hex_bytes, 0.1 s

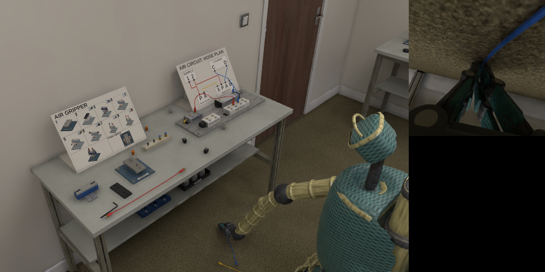R 121 1997 1781, -42 55 72, -86 0 -51, 4. Base. Camera 2029, 0 57 82, 100 0 0

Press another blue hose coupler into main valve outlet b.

800800800800800800FFF800800800
